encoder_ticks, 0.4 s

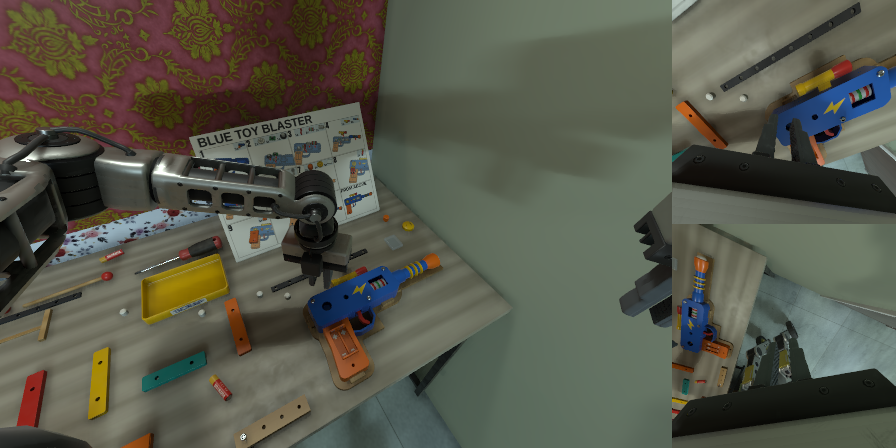R joints -19 126 23 130 -63 69 -117, 322 -269 287, 0 0 -100, -26 -97 0, 15. L joints 78 34 -100 103 -103 77 -110, 408 111 89, 0 0 -100, -2 -100 0, 18. Torso joints 471. Base. Head 12 45. Camera 120 17 546, 69 15 -71, 21 -98 0
1834,3479,2308,3524,1332,2837,716,15,2939,2430,914,3220,871,2921,802,18,471,0,0,2048,2186,2560

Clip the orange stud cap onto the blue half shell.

1834,3479,2308,3525,1332,2837,716,15,2935,2417,936,3195,878,2937,957,18,471,0,0,2048,2185,2560
